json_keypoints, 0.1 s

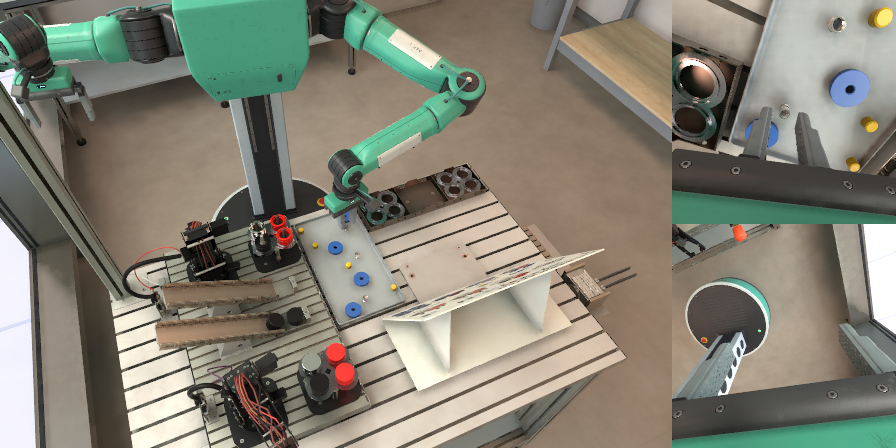R 295 -449 1169, -1 -1 -100, 0 -100 1, 110. L 487 182 843, 0 1 -100, 38 -92 0, 25. Base. Camera 1331 -14 1926, -61 12 -78, 21 98 -1
{"right": {"points": [296.0, -448.2, 1288.5, 294.6, -384.1, 1168.1, 294.7, -514.1, 1169.0]}, "left": {"points": [487.4, 181.5, 962.5, 496.0, 161.3, 842.4, 478.7, 203.0, 842.6]}, "base": [0.0, 0.0, 0.000]}

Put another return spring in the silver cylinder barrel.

{"right": {"points": [295.9, -448.0, 1288.6, 294.6, -383.9, 1168.2, 294.6, -513.9, 1169.1]}, "left": {"points": [485.9, 180.4, 954.9, 494.6, 160.3, 834.7, 477.3, 202.0, 835.0]}}
